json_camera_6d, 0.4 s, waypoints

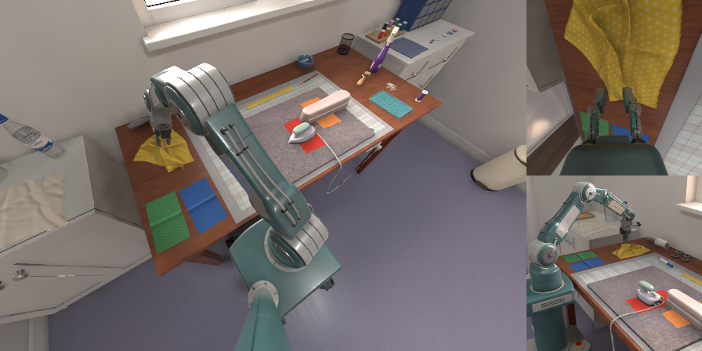R -412 -135 727, -36 53 77, 76 -32 57, 24. Base. Camera 665, 0 -48 -87
{"arm": {"position": [-0.412, -0.135, 0.727], "rotation": [-0.543, -0.789, 0.288, 0.760, -0.315, 0.568], "gripper": 0.024}, "base": [0.000, 0.000, 0.000]}

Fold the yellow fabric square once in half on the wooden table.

{"arm": {"position": [-0.537, -0.192, 0.715], "rotation": [-0.510, -0.857, 0.075, 0.804, -0.444, 0.396], "gripper": 0.024}, "base": [0.000, 0.000, 0.000]}
